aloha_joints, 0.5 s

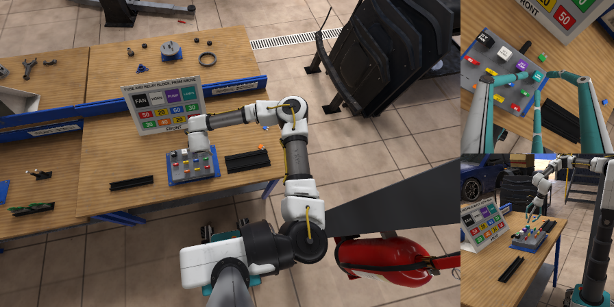R joints 94 17 -109 99 -114 69 -9, 543 41 136, 40 1 -92, 13 -99 4, 46, tips 0 -30 199, 26 15 200, -25 15 200. Torso joints 496. Base. Camera 36 -15 1138, 40 -7 -91, -18 -98 0
[1.648, 0.304, -1.911, 1.727, -1.987, 1.199, -0.151, 0.27, 0.000, -0.030, 0.199, 0.026, 0.015, 0.200, -0.025, 0.015, 0.200, 0.496, 0.000, 0.000, 0.000]

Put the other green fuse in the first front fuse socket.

[1.524, 0.269, -1.788, 1.349, -1.786, 1.227, 0.253, 0.27, 0.000, -0.029, 0.199, 0.026, 0.015, 0.200, -0.026, 0.015, 0.200, 0.493, 0.000, 0.000, 0.000]
